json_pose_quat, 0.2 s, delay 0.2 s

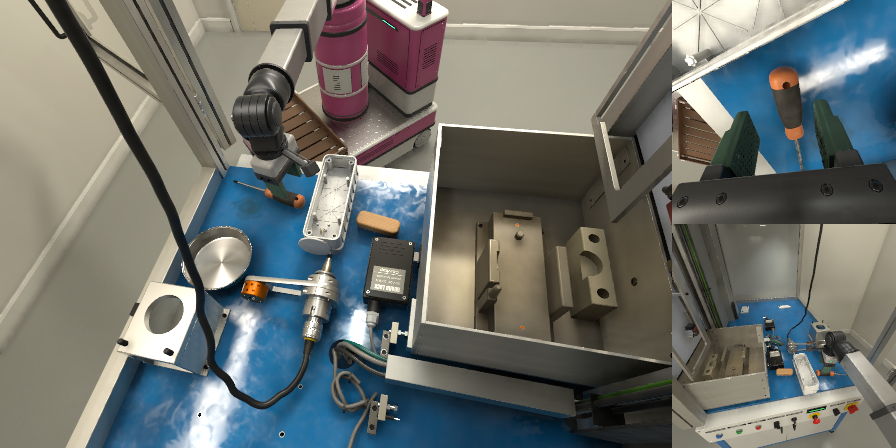R 534 720 62, -4 7 -100, 86 51 0, 53. Camera 669 1235 697, -22 -48 -85, -83 55 -9
{"arm": {"position": [0.534, 0.720, 0.062], "rotation": [0.036, -0.493, -0.869, -0.021], "gripper": 0.053}}

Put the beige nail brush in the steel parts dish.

{"arm": {"position": [0.486, 0.795, 0.088], "rotation": [0.021, -0.484, -0.875, -0.013]}}
